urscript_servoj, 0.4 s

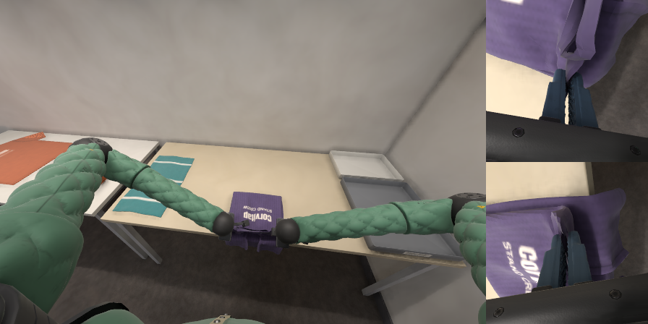R joints 68 42 -114 129 -153 76 12, 521 -109 63, 39 1 -92, -92 -1 -39, 5. L joints 77 40 -126 129 27 -71 20, 519 126 61, 39 -1 -92, -92 0 -39, 6. Torso joints 855. Base. Camera 147 11 823, 75 10 -66, 13 -99 0
servoj([1.1783, 0.7357, -1.9869, 2.2472, -2.6692, 1.3329, 0.2096]) # right
rq_move(244) # right
servoj([1.3503, 0.6982, -2.1944, 2.2571, 0.4763, -1.2410, 0.3561]) # left
rq_move(242) # left
set_torso([0.855])
set_base([0.000, 0.000, 0.0000])

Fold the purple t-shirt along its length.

servoj([1.2751, 0.7445, -1.9382, 2.2252, -2.4776, 1.3019, 0.1260]) # right
rq_move(245) # right
servoj([1.4501, 0.7130, -2.1494, 2.2373, 0.6654, -1.1909, 0.2508]) # left
rq_move(238) # left
